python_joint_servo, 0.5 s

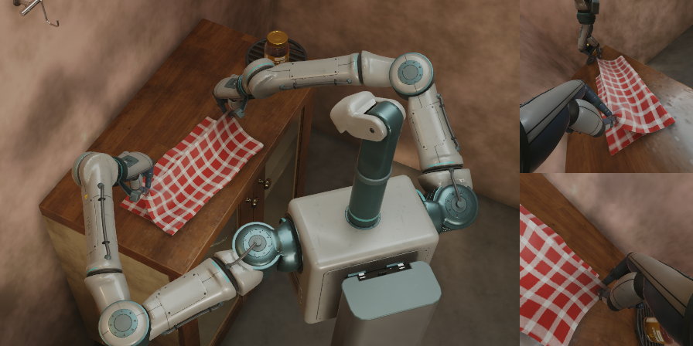R joints 119 6 64 84 -74 -53 55, 574 138 990, 9 -9 -99, 77 63 1, 0, tips 17 42 121, 21 56 121, 5 30 75, -8 26 70, -18 29 63. L joints 104 114 88 119 -38 -83 -19, 388 388 996, 6 -6 -100, -70 71 -9, 0, tips 15 -40 123, 17 -54 121, 7 -33 71, -8 -29 64, -17 -31 56. Torso joints 776. Camera -656 421 2358, 59 -18 -79, -27 -96 1
right.servo_j([2.083, 0.103, 1.118, 1.463, -1.298, -0.930, 0.961])
right.gripper.move(0.000)
right.move_thumb(0.017, 0.042, 0.121)
right.move_index(0.021, 0.056, 0.121)
right.move_middle(0.005, 0.030, 0.075)
right.move_ring(-0.008, 0.026, 0.070)
right.move_little(-0.018, 0.029, 0.063)
left.servo_j([1.814, 1.987, 1.537, 2.072, -0.663, -1.455, -0.324])
left.gripper.move(0.000)
left.move_thumb(0.015, -0.040, 0.123)
left.move_index(0.017, -0.054, 0.121)
left.move_middle(0.007, -0.033, 0.071)
left.move_ring(-0.008, -0.029, 0.064)
left.move_little(-0.017, -0.031, 0.056)
torso.move(0.776)

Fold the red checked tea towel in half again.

right.servo_j([2.030, 0.040, 1.102, 1.365, -1.303, -0.912, 0.925])
right.move_thumb(0.017, 0.047, 0.119)
right.move_index(0.021, 0.054, 0.120)
right.move_middle(0.006, 0.029, 0.074)
right.move_ring(-0.008, 0.026, 0.069)
right.move_little(-0.017, 0.029, 0.065)
left.servo_j([1.810, 1.947, 1.473, 2.006, -0.692, -1.398, -0.401])
left.move_thumb(0.018, -0.066, 0.110)
left.move_index(0.021, -0.034, 0.112)
left.move_middle(0.007, -0.032, 0.070)
left.move_little(-0.016, -0.031, 0.058)
